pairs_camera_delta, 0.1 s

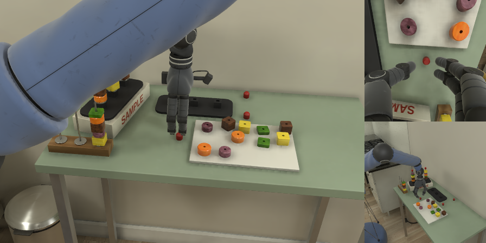R -9 3 1111, -3 85 52, -11 52 -85, 41, tips 0 -32 176, 15 31 178, -15 31 178. Base. Camera 674, 1 -83 -56

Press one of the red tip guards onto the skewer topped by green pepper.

position x=+0 y=+5 z=+3 rotation rx=+0.1 ry=+0.0 rz=+0.0 grip=-2 thumb thumb_x=+0 thumb_y=+1 thumb_z=+0 index index_x=+0 index_y=-2 index_z=+0 middle middle_x=+0 middle_y=-2 middle_z=+0 | base forward=+0 left=+0 turn_left=+0.0
